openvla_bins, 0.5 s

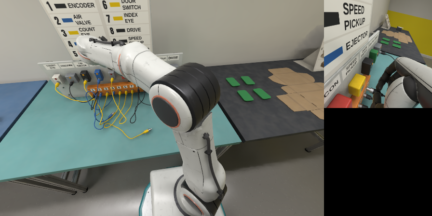R -137 -159 693, -4 33 94, 99 -9 8, 0, tips 25 51 155, 26 79 157, 9 64 89, -14 61 80, -31 59 72. Base. Head -8 49. Camera 1410, 0 -66 -75

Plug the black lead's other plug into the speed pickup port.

128 128 128 128 128 128 0 128 128 128 128 128 128 128 128 128 128 128 128 128 128 128 128 128 128 128 128
